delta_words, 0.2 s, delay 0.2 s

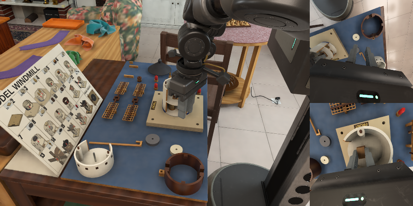R 96 535 772, -34 94 5, 14 0 99, 21. L 90 428 522, 0 100 0, -64 0 -77, 25. Base. Camera 661, 1 61 79, 100 -1 0

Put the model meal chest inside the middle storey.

R up 4 close 21 L right 0 B500500500
